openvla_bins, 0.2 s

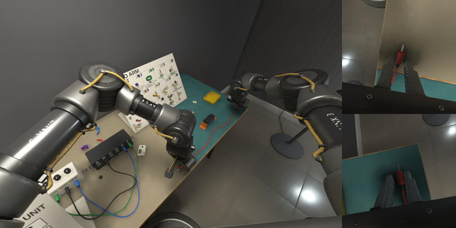R 417 -53 861, 40 25 88, 71 52 -48, 20. L 50 220 610, 10 59 80, -71 -52 48, 20. Base. Camera 628, 0 -67 -74

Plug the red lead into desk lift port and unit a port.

129 131 133 128 128 128 47 128 133 134 128 128 128 47 128 128 128
